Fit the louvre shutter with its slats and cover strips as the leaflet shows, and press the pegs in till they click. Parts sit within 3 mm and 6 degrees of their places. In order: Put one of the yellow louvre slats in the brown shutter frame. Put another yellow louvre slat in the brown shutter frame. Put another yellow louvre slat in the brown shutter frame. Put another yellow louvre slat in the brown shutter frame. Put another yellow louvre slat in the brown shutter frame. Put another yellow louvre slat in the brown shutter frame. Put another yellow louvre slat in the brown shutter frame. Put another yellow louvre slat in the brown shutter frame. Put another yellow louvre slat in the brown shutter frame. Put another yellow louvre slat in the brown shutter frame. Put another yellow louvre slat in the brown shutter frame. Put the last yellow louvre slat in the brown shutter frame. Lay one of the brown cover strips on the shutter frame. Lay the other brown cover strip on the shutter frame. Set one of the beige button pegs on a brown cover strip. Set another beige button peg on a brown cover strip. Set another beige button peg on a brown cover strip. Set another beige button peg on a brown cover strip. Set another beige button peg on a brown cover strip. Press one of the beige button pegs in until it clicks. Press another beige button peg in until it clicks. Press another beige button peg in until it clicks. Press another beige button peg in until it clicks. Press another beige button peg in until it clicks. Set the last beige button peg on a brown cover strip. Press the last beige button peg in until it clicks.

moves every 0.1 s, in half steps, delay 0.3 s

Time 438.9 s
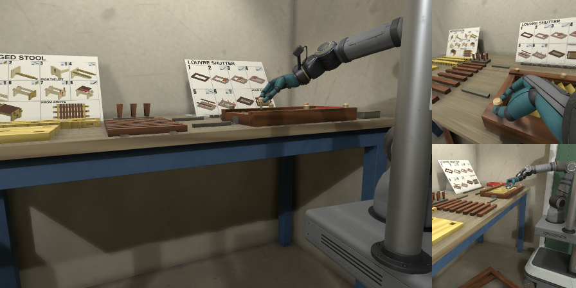C509 R536501467431567473463499593006t514526604i513552605m505537557e626465393

R501502502
hold
hold
hold
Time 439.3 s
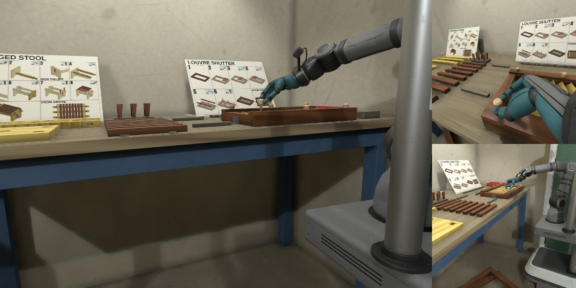C509 R536502467431567473463499593006t513526604i513552605m505537557e626465394

R500500500
hold
R500502500
R500504500
R500506500
R501506502
R501506502
hold
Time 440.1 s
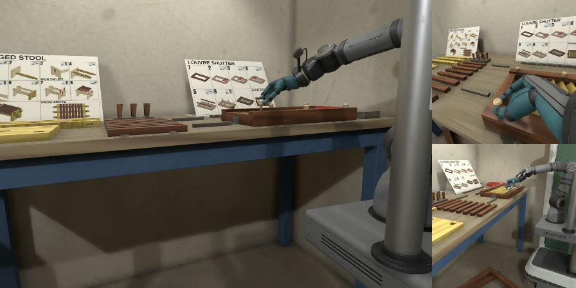C509 R536502466431567473463499593006t513526604i513552605m505537557e626465394

R500506500
R501506502
hold
R500504503
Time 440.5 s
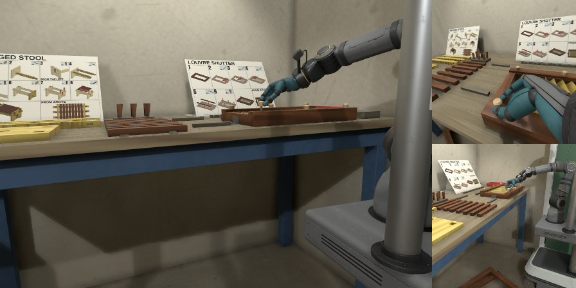C509 R536503466431567473463499593006t513526604i513552605m505537557e626465394

Ri500498500
hold
hold
hold
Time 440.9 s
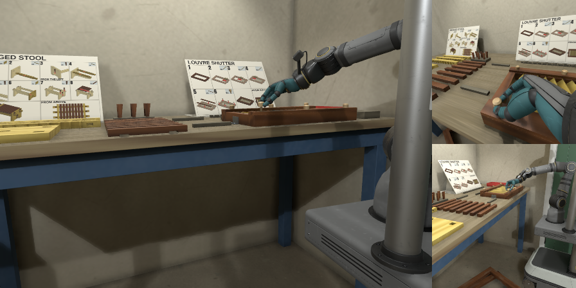C509 R536504467431567473463499593006t513526604i513552605m505537557e626465394

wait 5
Rt500501500i500498500
Rt501500500i500499500
Rt500499500i500501500
Rt500498500i500502500
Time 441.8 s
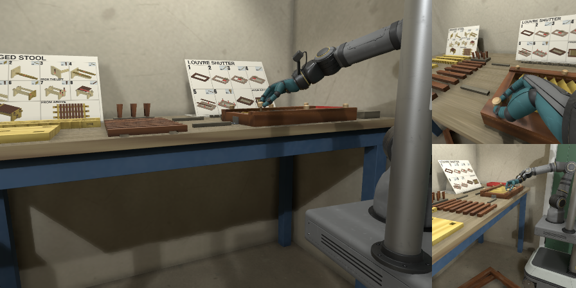C509 R536504467431567473463499593005t513526604i513552605m505537557e626465394

Rt500497500i500503500
Rt500497500i500503500
Rt500495500i500507500m500500502
Rm500499503
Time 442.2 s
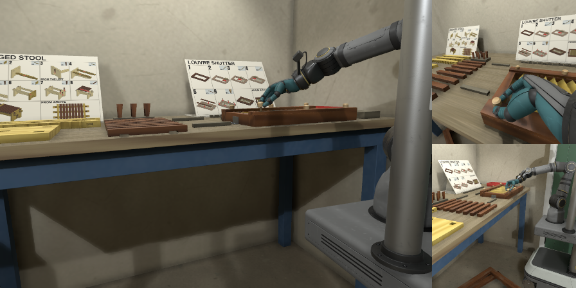C509 R536504467431567473463499593008t513525604i513554606m505537557e626465394

Rt500496501i500504500m500500504
Rm500499503
Rm500500503
Rt500499500
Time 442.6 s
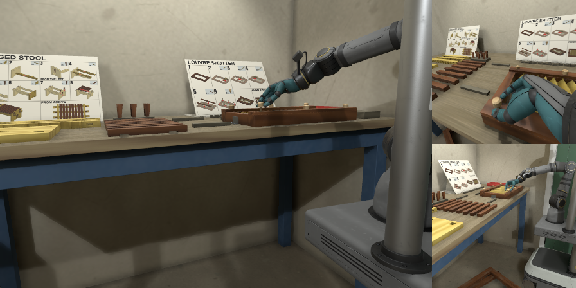C509 R535504467431567473463499593016t513519604i513560606m505537560e626465394

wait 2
R501496502502500499500
R501492502503500497500
R501484502505500493500
R500478500509500489500
R500472500512500484500
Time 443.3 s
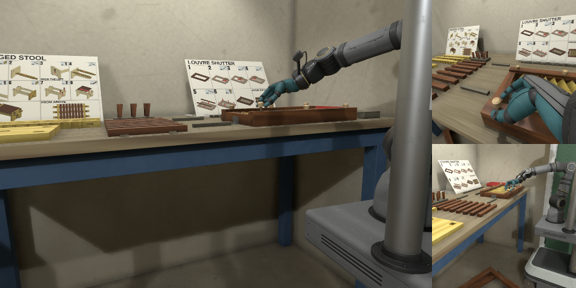C509 R536504467431568474463499593018t513518605i513560606m505536562e626465394

R500472500516500478500
R497476500519500473500
R493484498522500470500
R492488497525500468500
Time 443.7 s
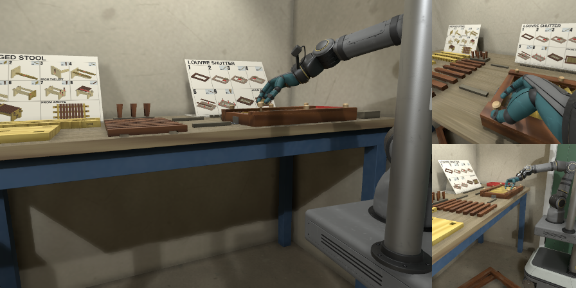C509 R536500467436574478463496593018t513518605i513560606m505536562e625464392

R490492495526500466500
R492494497525500465500
R492494497525500465500
R492496497525500465500
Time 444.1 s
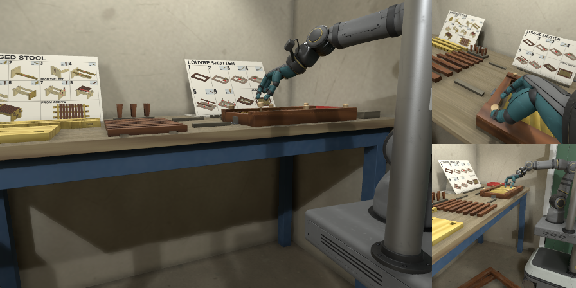C509 R535498466450586488462491592018t513518605i513560606m505536562e621464389

R492496497526500466500
R492498497526500466500
R492496497525500468500
R493498495519500473500
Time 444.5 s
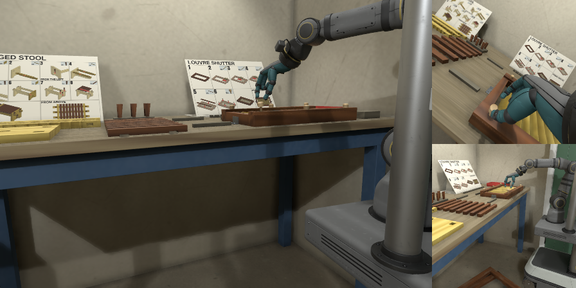C509 R534497466470595502459485590018t513518605i513560606m505536562e617463387

R495498497514500480500
hold
hold
hold
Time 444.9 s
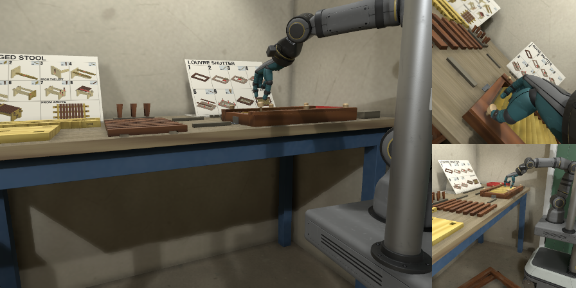C509 R533497465487598516456480588018t513518605i513560606m505536562e613463386

hold
Rt504502500i500502500m500500501
Rt523512498i500516500m499500512
Rt540530488i502538492m497525538
Rt541546474i505549483m498569537
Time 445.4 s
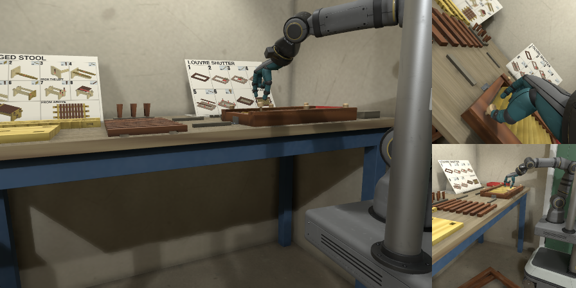C509 R533497465490598518456479587018t513518605i513560606m505536562e612462386

Rt521554463i509543478m499586514
Rt498546466i507523485m501569491
Ri505509492m501533484
Rt493510492i501499501m500508494
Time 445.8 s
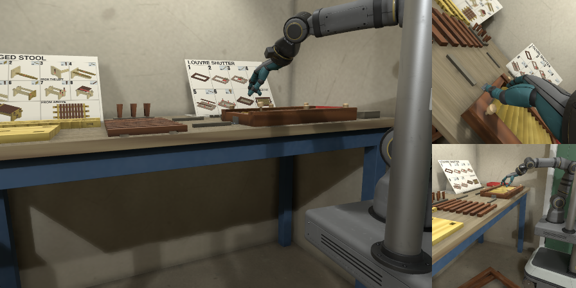C509 R533497465490598518456479587025t557549590i516602597m503574606e612462386

Rt496496504i495481515m499483509
Rt494483511i493453523m499443512
Rt484471511i493434517m501419485
Rt474462503i498441506m502432463
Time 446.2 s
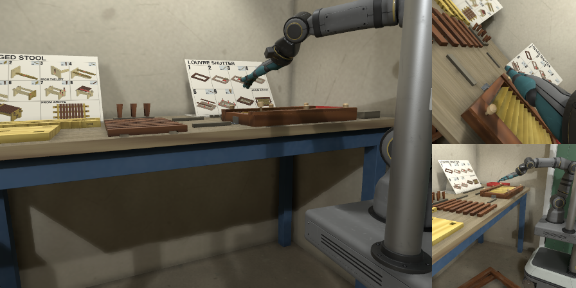C509 R533497465490598518456479587021t551585563i521615587m504623591e612462386

Rt475466497i500464498m502465461
Rt483477494i501488497
Rt492490496i500497499m501499493
Rt495497497m500500497
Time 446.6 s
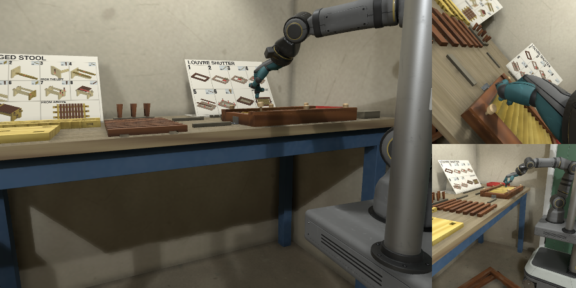C509 R533497465490598518456479587000t532555573i514548607m504540576e612462386

Rt499503502i500502500m500500498
Rt499503502
Rt499503501
Rt499503501
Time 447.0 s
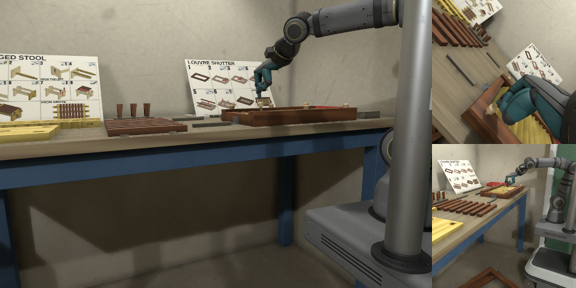C509 R533497465490598518456479587000t520539569i515541605m505537563e612462386

Rt499503501i500502500
hold
Rt500503501
Rt500503501i501500500
hold
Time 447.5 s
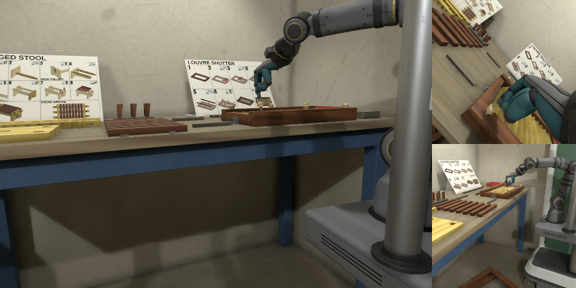C509 R533497465490598518456479587000t518544572i515544605m505537562e612462386

Rt500503501
hold
Rt500502501
Rt500502501i501498499
Rt500502501i501498499
Rt499492496i499495500
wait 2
Ri500498500
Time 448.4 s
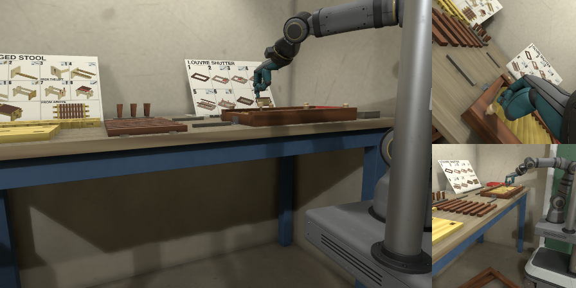C509 R533497465490598518456479587000t518547573i516546605m505537562e612462386

Rt500498499i500498499
Ri500498499
Rt500498499
Ri499501500
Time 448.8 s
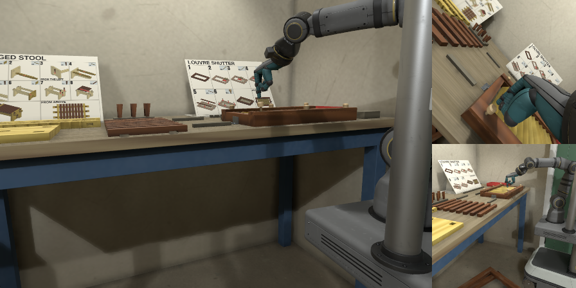C509 R533497465490598518456479587000t517539570i515542605m505537562e612462386

Rt500500498i500501500
Ri500501500
R501502502i500501500
R501506502i500501500
R504510502499500498500i499503501
R504510502
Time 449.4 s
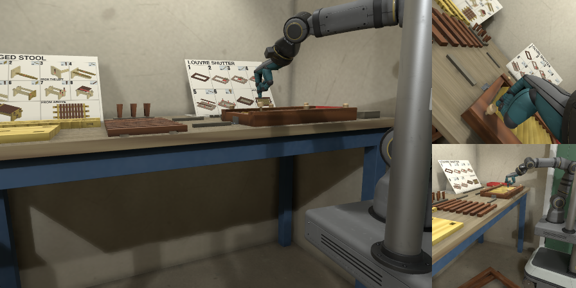C509 R533497465490598518456479587000t517536569i515538604m505537562e612462386

R504510502i499504501
R501508502i500501500
R501506502i500501500
R503504503
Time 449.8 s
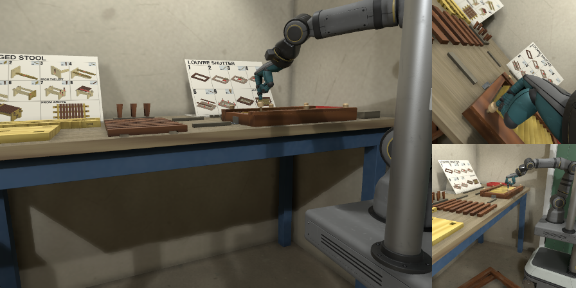C509 R534499465491598518455480587000t517536568i515539604m505537562e612462386

Ri500501500
R504502502
R504502502i500501500
R504504502i500501500
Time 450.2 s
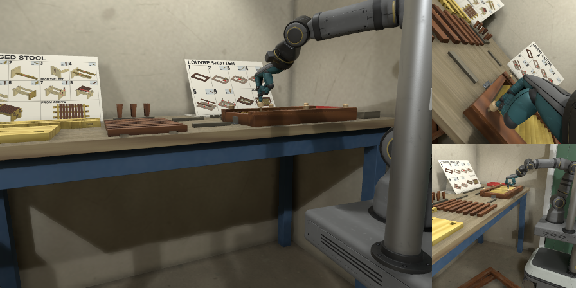C509 R534500465491598518455480587000t517536568i515537604m505537562e613463386

R503506503
hold
R501508502i499502501
R501508502i499503501
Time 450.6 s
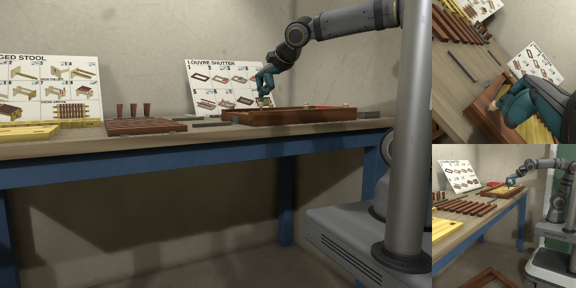C509 R534500465491598518455480587000t517536568i515537603m505537562e613463386

R503510503i499504501
Ri499504501
Ri499504501
hold
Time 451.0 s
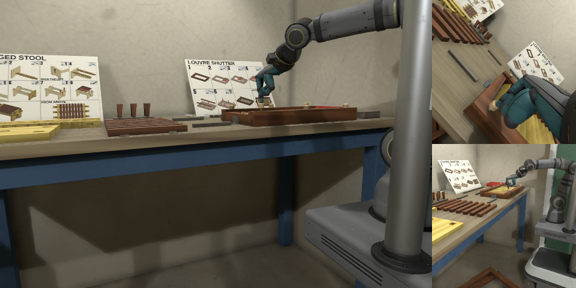C509 R534501465491598518455480587000t517536568i515538604m505537562e613463385

hold
R500502503i499504501
R500500503
R498498504
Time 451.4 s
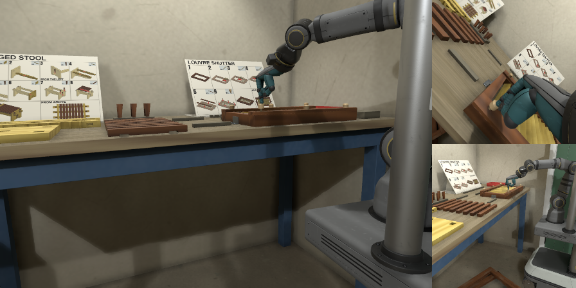C509 R534501465491598518455480587000t517536568i515538604m505537562e613463385

R500498506500502500500i499504501
R500500506
R501502504i500501501
R501506502
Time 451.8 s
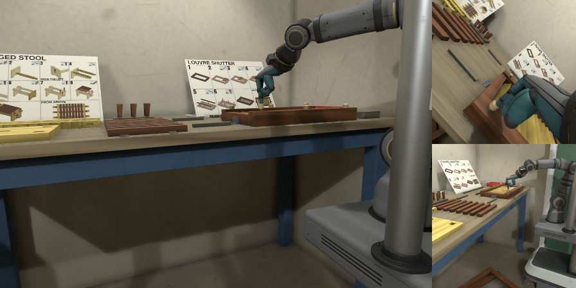C509 R534501466491598518455480587000t517536568i515539604m505537562e613463386

R501508502
R501510502
R501512502i500499500
R501514502
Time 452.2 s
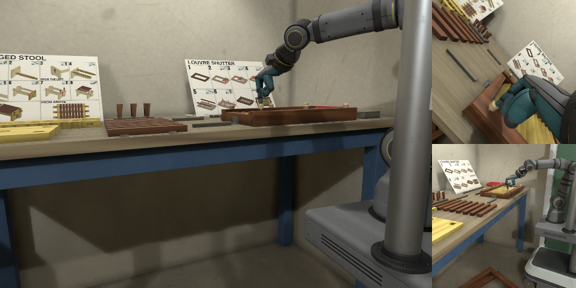C509 R534501466491598518456480588000t517537568i515540605m505537562e612463386

R501516502
R501518502
R501520502
R501522502
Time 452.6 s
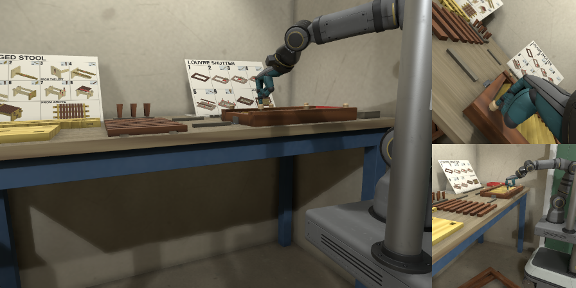C509 R534502466490598518456479587000t517537568i515540605m505537562e612463386

R501524502
R500524503
R501522504i499501500
R500524503
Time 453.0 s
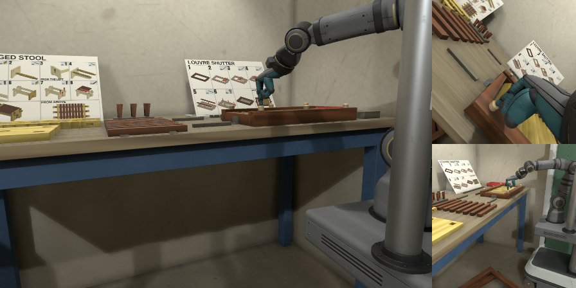C509 R534503466490598518456479587000t517537568i515539604m505537562e612463385

R500524503497500497500
Ri499503501
hold
Ri499504501
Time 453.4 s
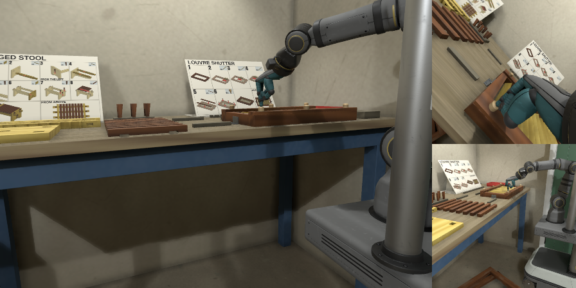C509 R534503466490598519456479587000t517537568i515538604m505537562e612463385

Ri499502501
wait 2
R501522502i499504501
R501518502
R501510502i499505501
R500504503i499502501
R498496501495498497500i499503501
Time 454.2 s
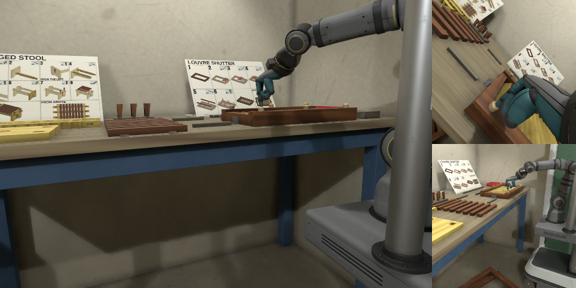C509 R534503466490598519456479587000t517537568i515539604m505537562e612463385

R497490503490498495500i499503501
R497486503488496492500i499503501
R497488503484496490500i500501500
R498490504482494489500i500501500
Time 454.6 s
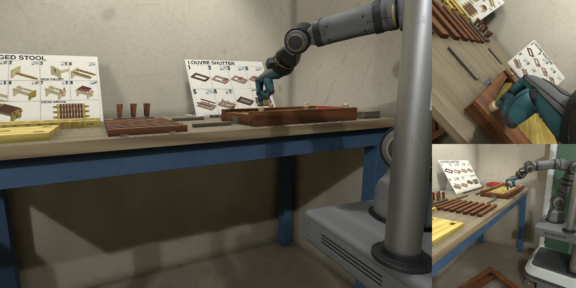C509 R534503466491598518456480588000t517537568i514540605m505537562e612463386

R497494503481494490500i500499500
R497496503485494492500i500498500
R500498503488496495500i500499500
hold
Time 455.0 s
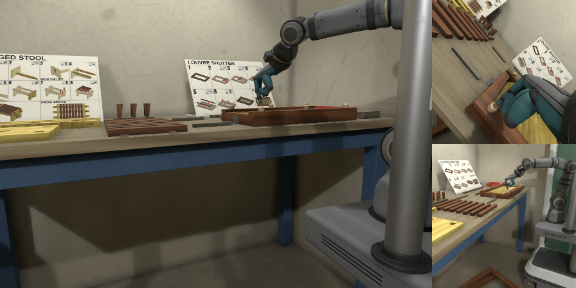C509 R534501466496599509453490588000t517537568i514541605m505537562e610462390

hold
hold
hold
Rt500500502i500503501m500500501
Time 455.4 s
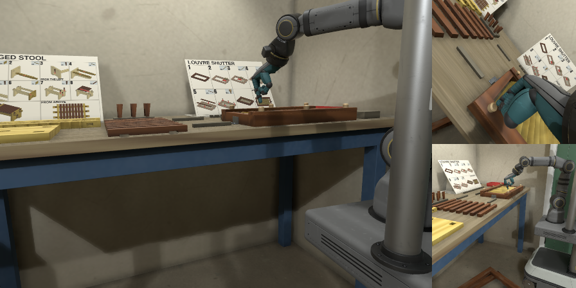C509 R534501466500600501450499587000t517537568i515540604m505537562e608461393

Rt499499515i499514503m500501510
Rt498484532i500531504m499511529
Rt496465534i501540500m498537540
Rt496455522i503537497m499549532
Ri504524496m500544515
Rt499482500m500523503
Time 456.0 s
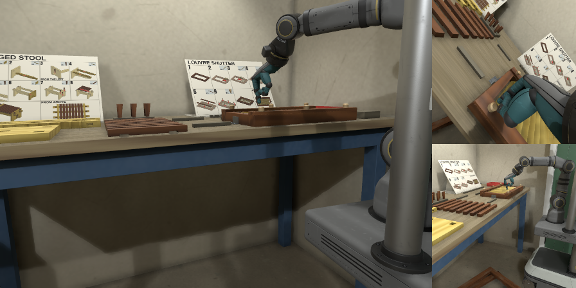C509 R534501466500600501450499587000t517536582i514551607m505537573e608461393

Rt500493499i502508498m500510500
Rt500497499
Rt500502501i500501500m500498500
Rt500508501i500493501m500491500
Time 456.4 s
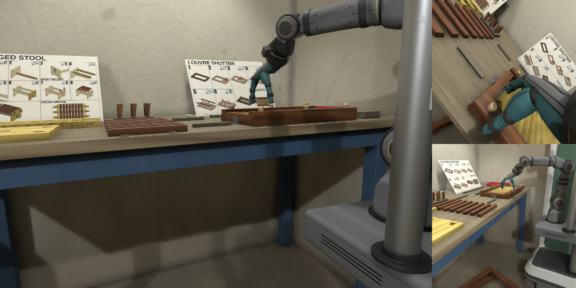C509 R534501466500600501450499587080t513492604i518584606m504587606e608461393

R501504502t500514501i500488501m500489500
R501510502t500511501i500489500m500489500
R501518502t500509500i500491499m500489500
R500522503i500491499m500488499
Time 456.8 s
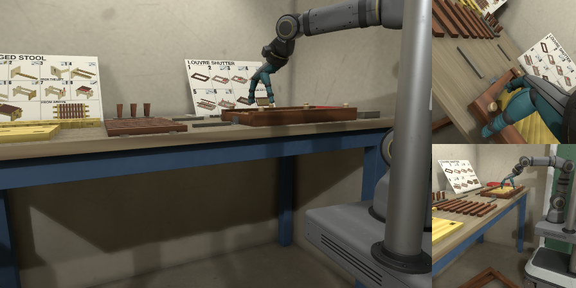C509 R534501466500600501450499587080t513492604i518585605m504586606e608461393

R500522503t500502498i500489500m500488500
R500518503t500506499i500489500m500489500
R501514502t500510500i500495500m500495500
Rt500511500i500496500m500496500
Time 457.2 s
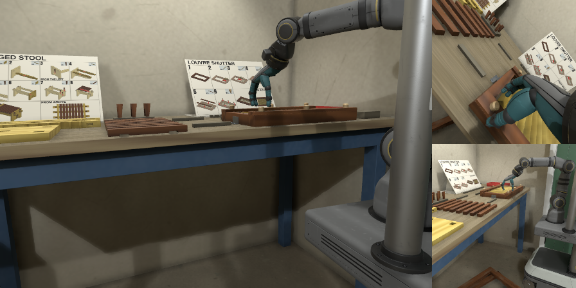C509 R534504466500600501450499587052t513505605i518570605m504570605e608461393

Rt500502500i500497500
Rt500500499i500499500
Rt500500499
Rt500505499i500498499m500498499
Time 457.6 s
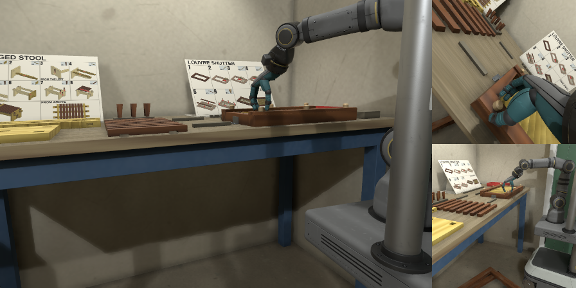C509 R534506466500600501450499587034t513515605i518562605m504562605e608461393

Rt500502500i500498500m500497500
Rt500506501i500496500m500495500
Rt500510500
Rt500510500i500496500m500495500
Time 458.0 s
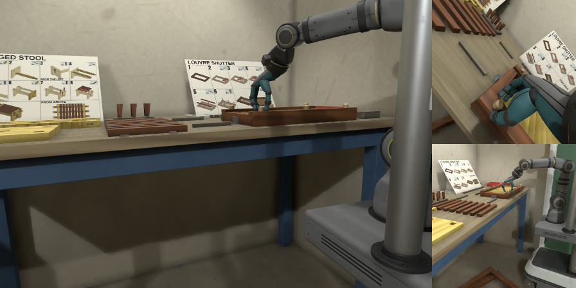C509 R534506466500600501450499587031t513516604i518560605m504560605e608461393

Rt500505500i500496500m500495500
Rt500498500i500496500
Rt500500499i499500500m500500499
Rt500505498i500499499m500500499
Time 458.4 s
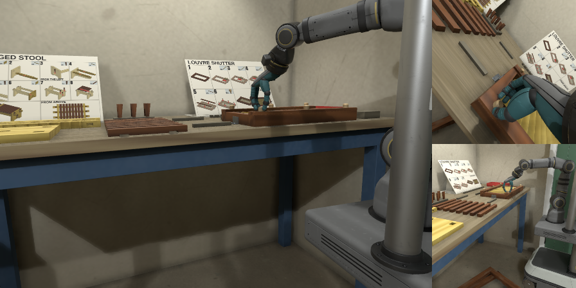C509 R534506466500600501450499587019t513524604i518556605m504555605e608461393

Rt501511498i500495499m500498499
Ri500495499
Ri500496499
Ri500497499m500498500
R500500503t500509498
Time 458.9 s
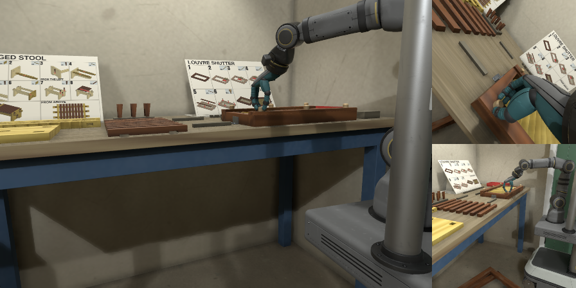C509 R534506466500600501450499587014t513525604i518552605m504552604e608461393

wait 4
R500498503
R500496503
R500494503
hold
R500494503
hold
